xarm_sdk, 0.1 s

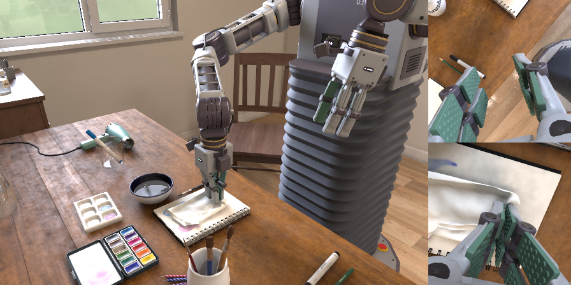R 604 -5 41, 0 -1 -100, -100 2 0, 3. L 472 223 289, 21 -15 -97, -57 -82 1, 45. Camera 1019 552 535, -54 -72 -44, -80 61 -2
right.set_servo_cartesian([603.7, -5.0, 41.4, 179.9, -0.3, -91.3])
right.set_gripper_position(20)
left.set_servo_cartesian([471.7, 223.1, 288.6, 179.7, -15.1, -34.8])
left.set_gripper_position(340)

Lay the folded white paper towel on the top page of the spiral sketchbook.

right.set_servo_cartesian([600.0, -4.7, 36.0, 180.1, 0.0, -91.3])
right.set_gripper_position(134)
left.set_servo_cartesian([471.4, 222.8, 288.7, 179.7, -15.1, -34.8])
